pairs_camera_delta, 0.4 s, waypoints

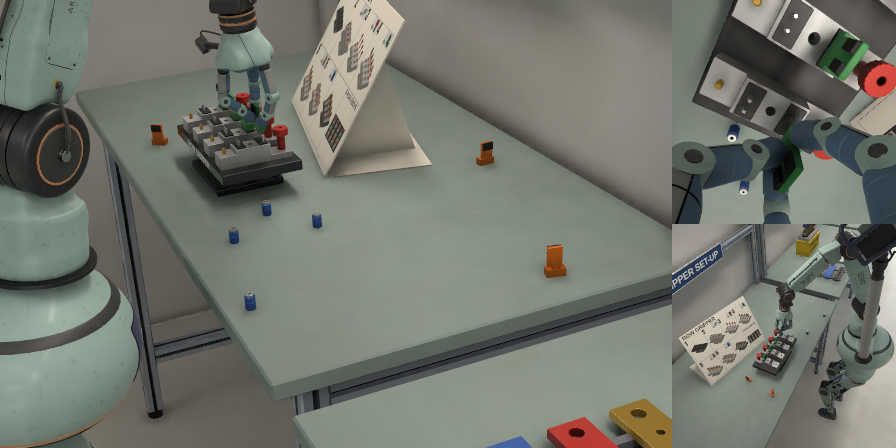R -133 -177 1741, 13 88 45, 91 -29 29, 12, tips 0 -7 141, 17 4 146, -18 3 146. Base. Camera 724, -6 -90 -43

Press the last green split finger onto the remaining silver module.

position x=-2 y=+0 z=+4 rotation rx=+0.5 ry=-0.8 rz=+0.0 grip=-12 thumb thumb_x=+0 thumb_y=+1 thumb_z=-1 index index_x=-18 index_y=-4 index_z=-8 middle middle_x=+17 middle_y=-3 middle_z=-8 | base forward=+0 left=+0 turn_left=+0.0
